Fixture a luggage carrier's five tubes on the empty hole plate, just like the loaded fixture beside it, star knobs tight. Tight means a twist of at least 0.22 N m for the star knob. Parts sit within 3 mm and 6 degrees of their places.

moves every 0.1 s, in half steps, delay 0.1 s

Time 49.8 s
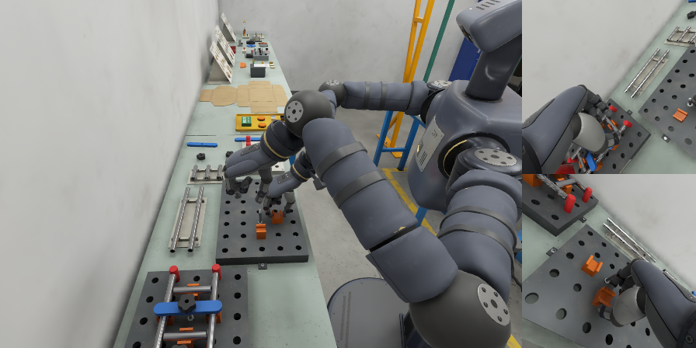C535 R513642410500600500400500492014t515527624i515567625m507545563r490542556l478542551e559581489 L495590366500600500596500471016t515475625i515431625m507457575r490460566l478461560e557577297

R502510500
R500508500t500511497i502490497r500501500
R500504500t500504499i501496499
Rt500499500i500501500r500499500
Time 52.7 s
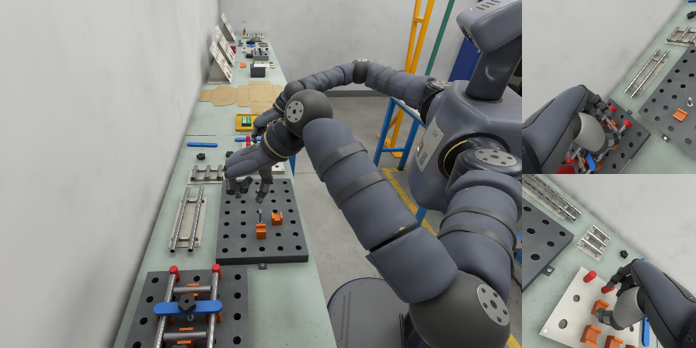C535 R503633500500600500400500496024t515520624i515574625m507543574r490540566l479539559e597575541 L495590366500600500596500471016t515475625i515431625m507457575r490460566l478461560e557577297

R497546516
R500528502
hold
hold
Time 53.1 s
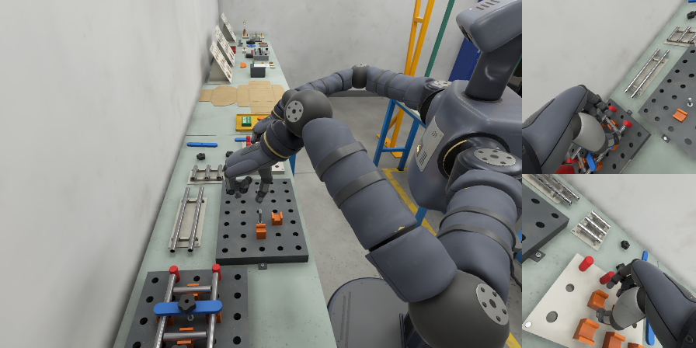C535 R502642505500600500400500496024t515520624i515574625m507543574r490540566l479539559e598580542 L494590366500600500596500471016t515475625i515431625m507457575r490460566l478461560e557577297

hold
R500514502
R500528502500498498500
R500528500t501505500i500496500
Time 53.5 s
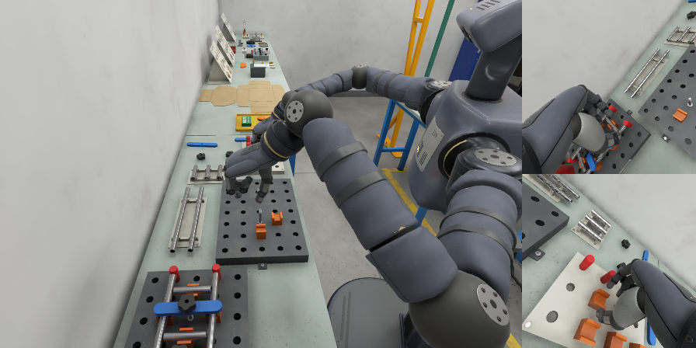C535 R502644506500600500400500496024t515520624i515574625m507543574r490540566l479539559e598580542 L495590366500600500596500471016t515475625i515431625m507457575r490460566l478461560e557577297

R500518500500498500500t501501500i500498500
Rt500505499i500496499
R502502500t500499500i500501500
hold
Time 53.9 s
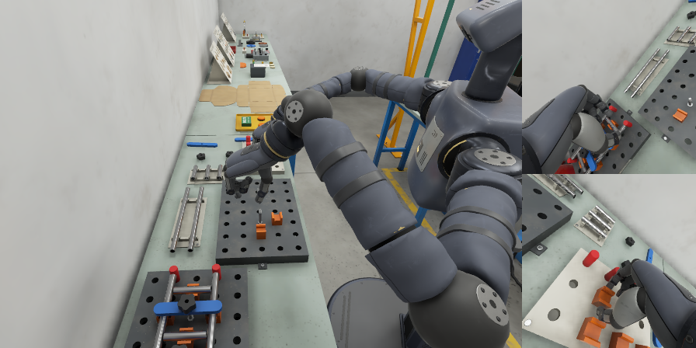C535 R502647506501600500400500494019t515524624i515570625m507543574r490540566l479539559e597582542 L495590366500600500596500471016t515475625i515431625m507457575r490460566l478461560e557577297

Rt500502501i500498501
Rt500504500
Rt500505500i500495500
Rt500505500i500494500
Rt500501500i500498500
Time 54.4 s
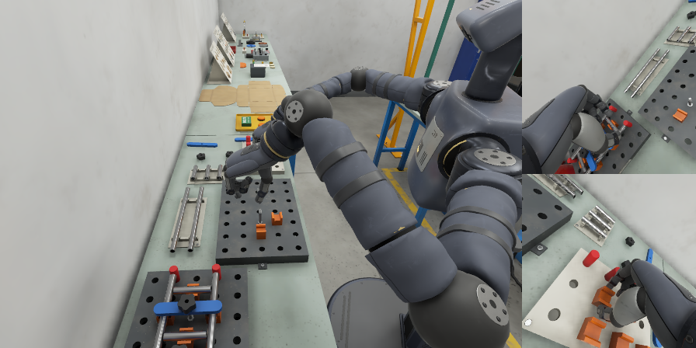C535 R502647506500600500400500495016t515526624i515569626m507543574r490540566l479539559e598582542 L495590366500600500596500471016t515475625i515431625m507457575r490460566l478461560e557577297

Rt500505498i500493498r500500499l500500499
Rt501511497i502488497m500500497r500500497l500500497
Rt501515496i502485496l501500497
R500486500i502486496m500500497r500500497e498486500
R500464498m500500497r500500497l501501498
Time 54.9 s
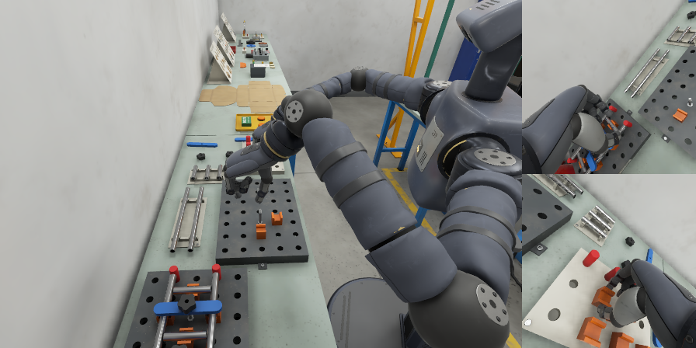C535 R502647506500600500400500495014t515527624i516567625m507544571r490540563l479539557e598582542 L494590366500600500596500471016t515475625i515431625m507457575r490460566l478461560e557577297

R498438492m500500497l500500498
R499420482m500500497r500500497l500500498
R495420462m500500497r500500497l500500498
R491436432
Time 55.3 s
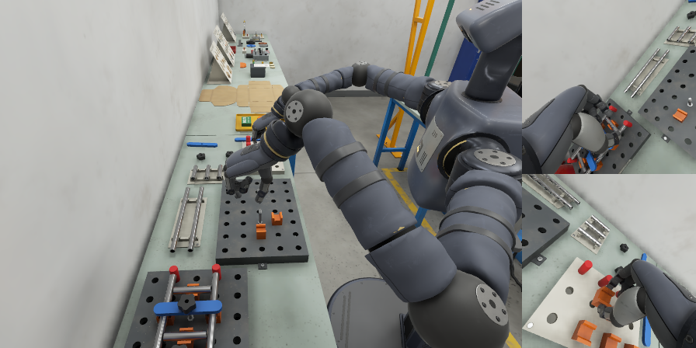C535 R502636504500600500400500495014t515527624i515567625m507544568r490540560l479540555e598577542 L495590366500600500596500471016t515475625i515431625m507457575r490460566l478461560e557577297

R487460411m500500497r500501498l500501498e457474470
R484482401e449480462
R484496397
R486500397m500501498r499501499l500501499
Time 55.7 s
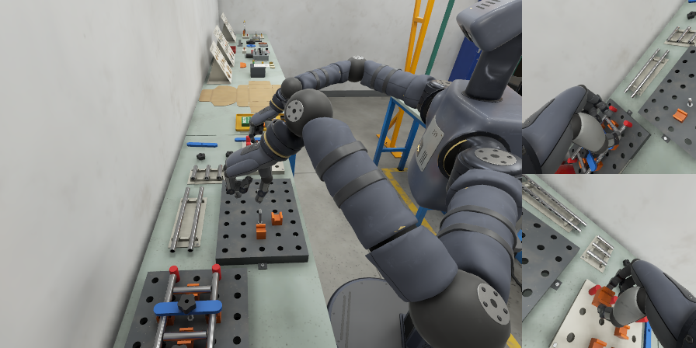C535 R500626486500600500400500495014t515527624i515567625m507544565r491541558l479540552e589572536 L495590366500600500596500471016t515475625i515431625m507457575r490460566l478461560e557577297

R486500399
R486500399e446494442
R486498397r500501499e446494436
R486498397e450494432
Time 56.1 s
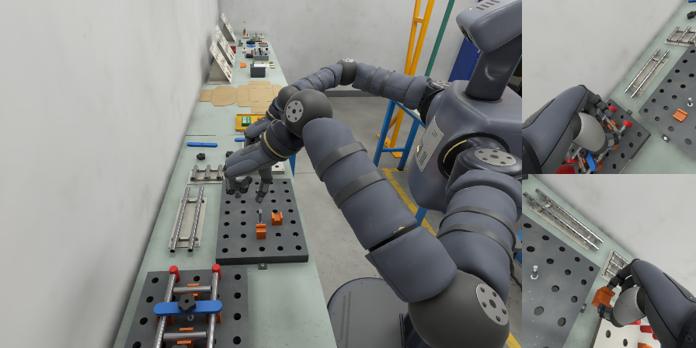C535 R496626464501600500400501494014t515527624i515567625m507545563r490542557l478541551e577571524 L495590366500600500596500471016t515475625i515431625m507457575r490460566l478461560e557577297

R486500397
R486498399
R486498399500498502500
R486500399e465502419
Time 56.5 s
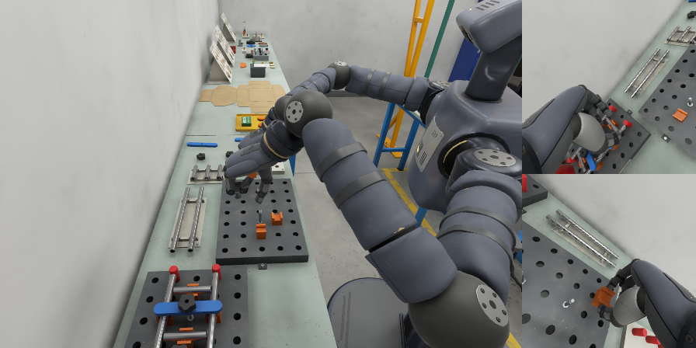C535 R493626442501600500400501495014t515527624i515567625m507545563r490542556l478542551e566571508 L494590366500600500596500471016t515475625i515431625m507457575r490460566l478461560e557577297

R486502397e467496409
R486508399e471518407
R489522410e479540417
R491542430e489548432 Le496504502
